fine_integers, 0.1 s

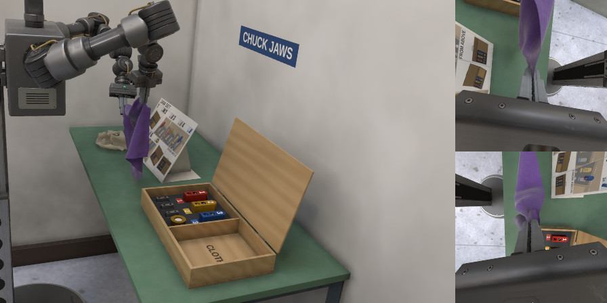R 421 -95 400, 0 27 -96, 96 28 8, 3. L 399 137 280, -9 -60 -80, -100 5 7, 2. Base. Camera -34 -1774 880, 42 84 -35, 91 -40 12
42088,-9549,39986,-17649,-23791,-3317,301,39932,13737,28041,17987,-18485,5283,181,0,0,0

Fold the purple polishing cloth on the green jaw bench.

41969,-10325,38662,-18504,-22682,-3432,350,40404,14674,29894,18806,-19116,4855,41,-1,0,5
